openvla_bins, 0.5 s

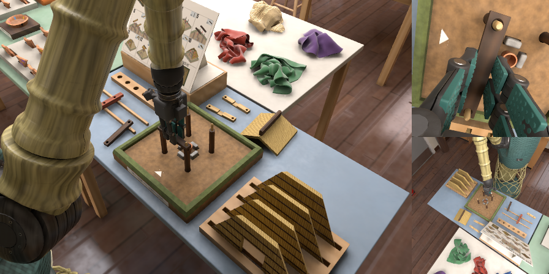R -97 -9 1057, 0 70 72, 70 -52 50, 19. Base. Camera 877, 0 -70 -72

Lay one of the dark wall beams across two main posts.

128 130 130 128 128 128 24 128 128 128
